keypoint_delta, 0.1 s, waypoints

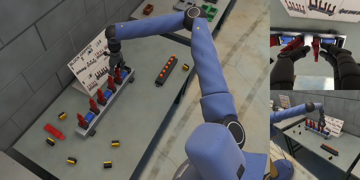R -118 1181 976, 0 100 -1, 51 1 86, 30, tips 0 -27 177, 15 26 178, -15 26 178. Base. Camera 1379, 0 82 57, 100 0 0

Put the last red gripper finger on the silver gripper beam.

R501487500485500478510501523t500484500i500515500m500515500 B500500500
